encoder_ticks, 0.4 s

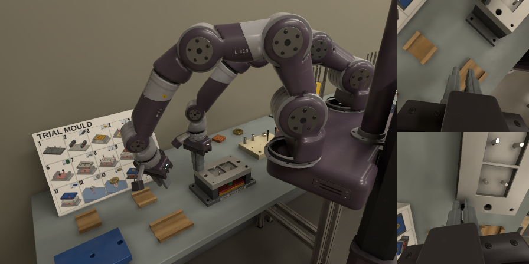R joints -43 56 22 63 0 39 129, 424 149 96, 0 0 -100, -100 -6 0, 9. L joints 37 16 65 66 32 46 -135, 393 335 148, 12 -39 -91, -96 -30 0, 14. Torso joints 857. Base. Camera -158 729 644, 63 -64 -44, -73 -68 -5
1561,2689,2294,2760,2053,2495,3516,9,2473,2233,2788,2799,2415,2574,507,14,857,0,0,2048

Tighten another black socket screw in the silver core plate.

1562,2688,2295,2761,2051,2494,3905,24,2473,2234,2788,2798,2415,2575,508,14,857,0,0,2048
